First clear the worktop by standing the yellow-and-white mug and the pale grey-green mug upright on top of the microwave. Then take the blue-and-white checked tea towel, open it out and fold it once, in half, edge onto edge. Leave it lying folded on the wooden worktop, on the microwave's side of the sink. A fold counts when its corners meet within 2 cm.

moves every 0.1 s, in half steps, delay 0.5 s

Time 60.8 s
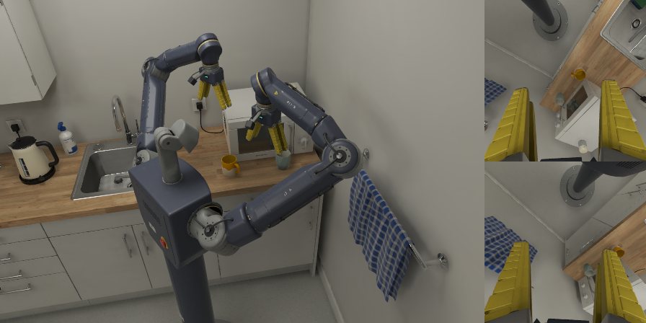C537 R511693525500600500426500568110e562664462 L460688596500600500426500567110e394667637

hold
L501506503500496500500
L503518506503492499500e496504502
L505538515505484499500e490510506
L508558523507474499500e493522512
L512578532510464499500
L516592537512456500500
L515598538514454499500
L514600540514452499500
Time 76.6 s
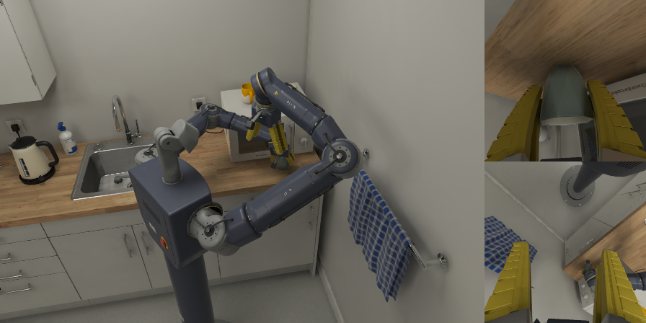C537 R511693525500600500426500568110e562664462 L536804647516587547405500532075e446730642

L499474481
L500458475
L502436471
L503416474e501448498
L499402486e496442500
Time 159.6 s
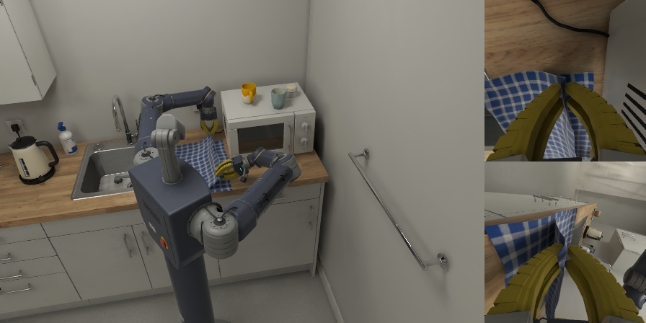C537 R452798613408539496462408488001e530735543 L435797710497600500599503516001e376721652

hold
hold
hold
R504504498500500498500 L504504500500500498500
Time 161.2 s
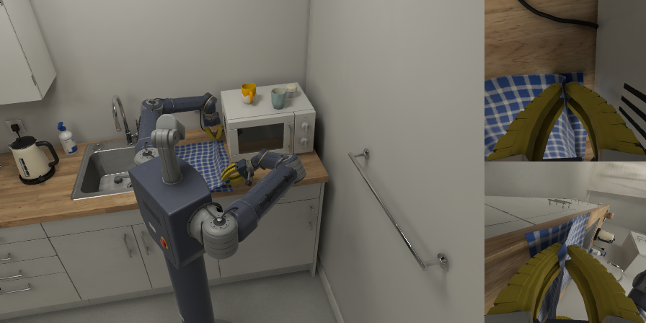C537 R460805611414550498450414488001e534734540 L442805708507600502598492516001e375726652

R502502500500500498500
L500500500
hold
hold
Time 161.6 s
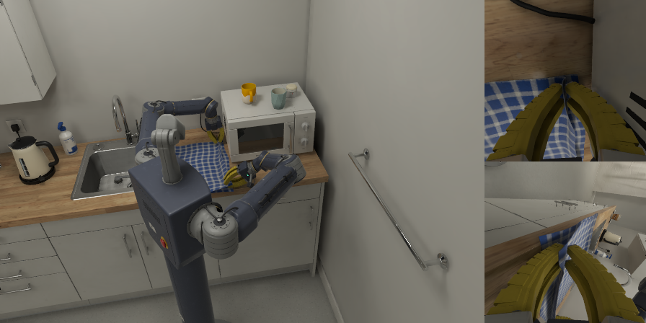C537 R462809611416554498447416488001e534735540 L445810708511599502598488516001e376729652

hold
hold
hold
hold
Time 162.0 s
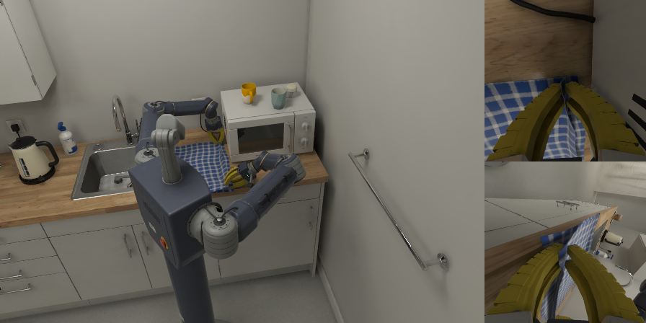C537 R463810611416555498446417488001e534735540 L446811707512599502598488516001e376729652

hold
hold
hold
hold
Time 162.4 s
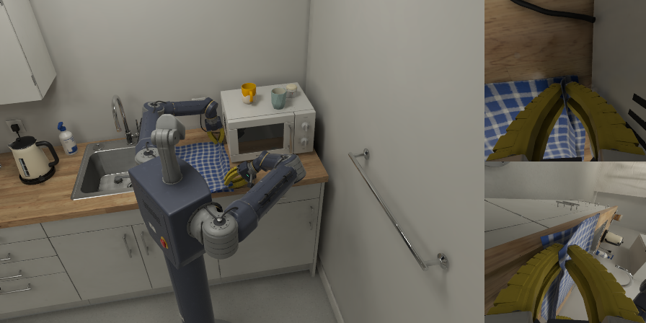C537 R463810611416555498446417488001e534734540 L446811707512599502598488516001e376729652

hold
hold
hold
hold
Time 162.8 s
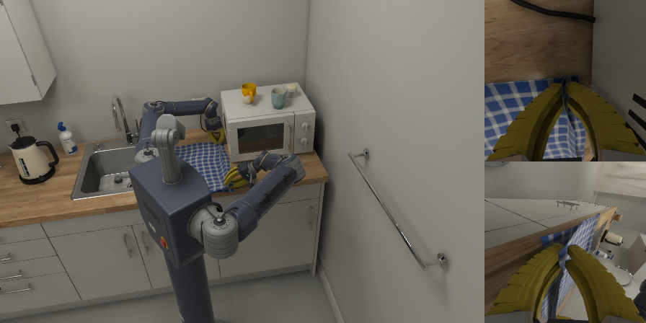C537 R463810611416555498446417488001e534734540 L446811707512599502598488516001e376729652

R498498498
R498498496 L498500498
R498496496 L496500496
R498494496500500500522 L496500496500500500522
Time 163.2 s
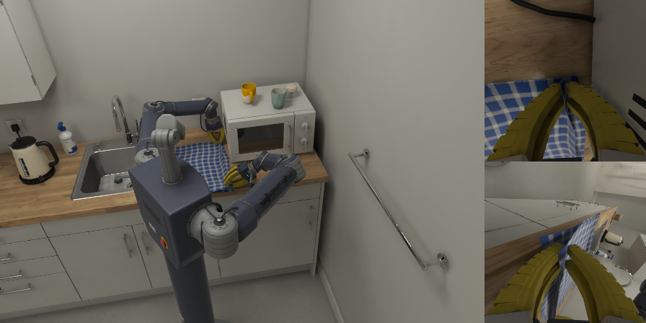C537 R463810611416555498446417488001e534734540 L446811707512599502598488516001e376729652

R498492498 L498498498
R498494498 L500498500
R498494498
hold
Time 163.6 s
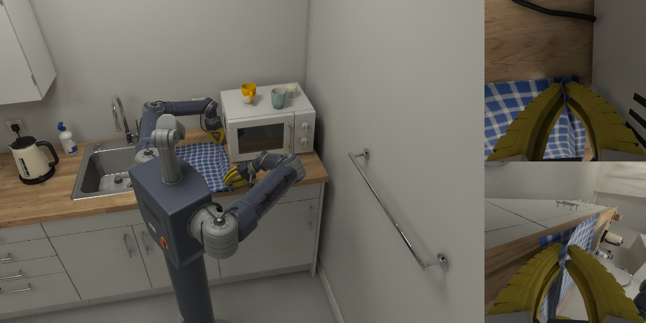C537 R462810610416555498446417488001e534734540 L445811707512599502598488516001e376729652

R500496500 L502498500
R500496500
R508496501 L502490500
R520496502 L502480500
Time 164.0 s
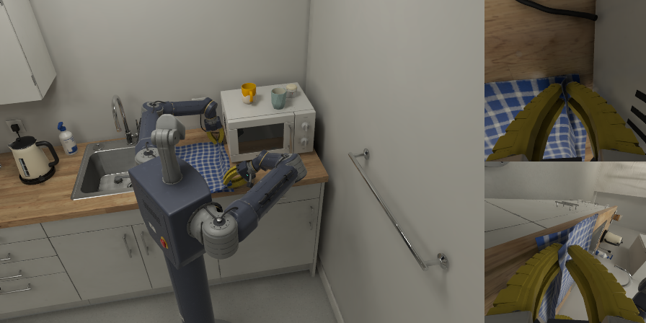C537 R462808610416555498446417488009e535733540 L445811707512599502598488516008e375729651

R533496505 L502468502
R541494504 L502458502
R547486503 L500448500
R552474501 L496440496
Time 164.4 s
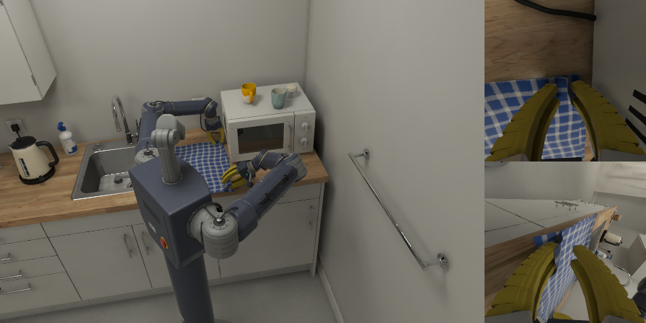C537 R462807610416555498446417488023e535732540 L445811707512599502598488516023e375729652

R554460495 L489430491
R553448487 L485422487
R552434473 L478410480
R550420463 L470402477
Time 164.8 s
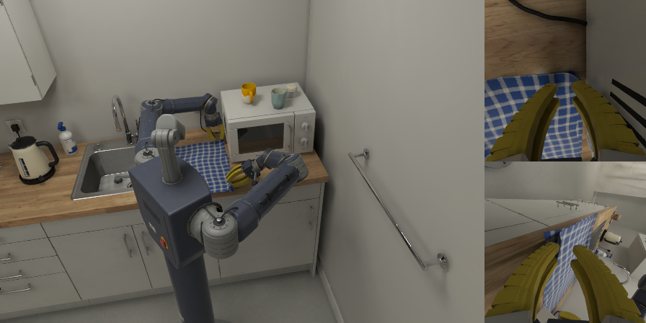C537 R469806610416555498446417488023e536732539 L446803707512599502598488516023e374727651

R548414457 L465396473
R544414459 L465400475e462466486
R537430466 L474418479
R526450475 L480442484
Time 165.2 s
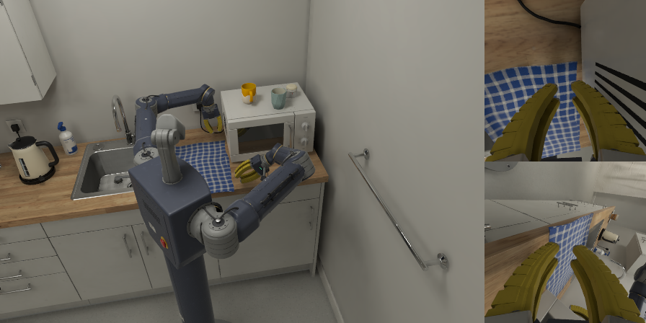C537 R480797609416555498446417488023e542726535 L443788705512599503598487516023e370722650

R515474486 L489470493
L496490498
hold
hold
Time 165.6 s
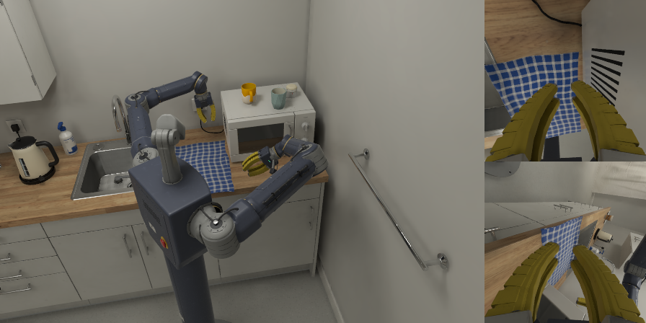C537 R489782601417555499445417488023e551712525 L437769700513599503598487516023e360715647

hold
hold
hold
hold
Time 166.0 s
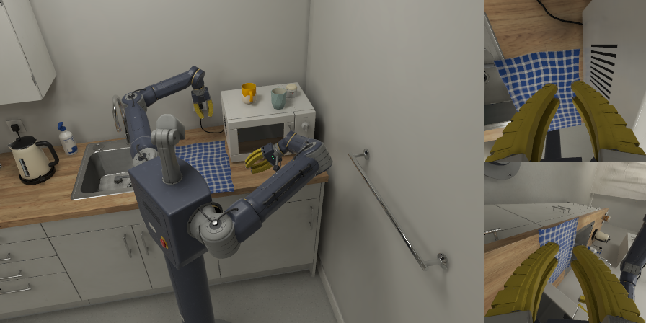C537 R493775598416555498446417488023e554707521 L434761698512599502598487516023e358713646

hold
hold
hold
hold
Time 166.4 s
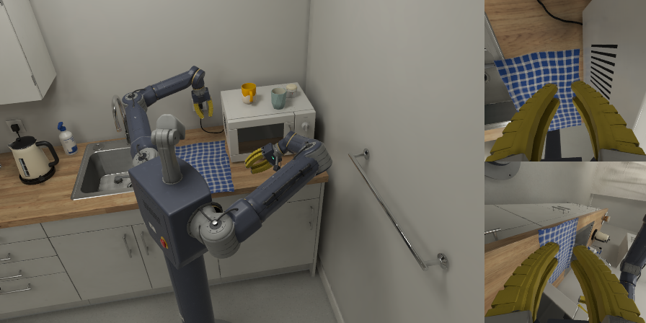C537 R493775598416555498446417488023e553707521 L434761698512599502598488516023e358713646

hold
hold
hold
hold
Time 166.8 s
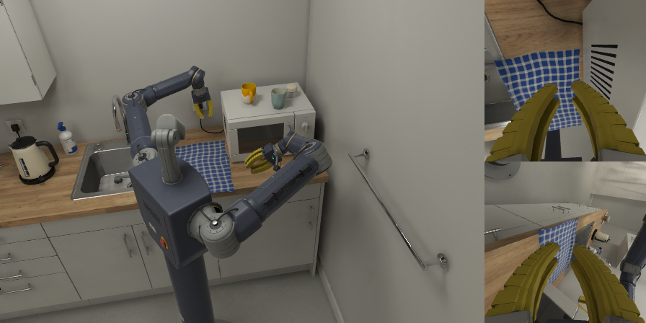C537 R493775598416555498446417488023e553707521 L434761698512599502598488516023e358713646

done
